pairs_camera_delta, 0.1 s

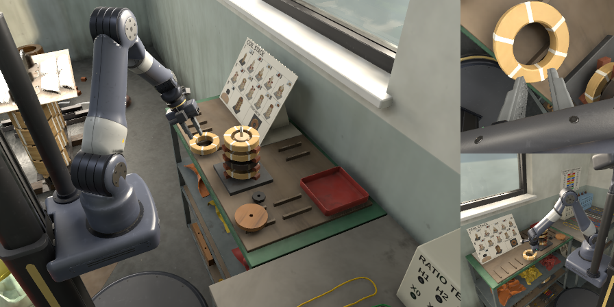R -129 -72 1351, 42 78 47, 91 -34 -25, 29. Base. Camera 881, -4 -78 -62

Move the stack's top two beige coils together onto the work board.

position x=+14 y=+2 z=-18 rotation rx=-2.9 ry=+12.5 rz=-7.9
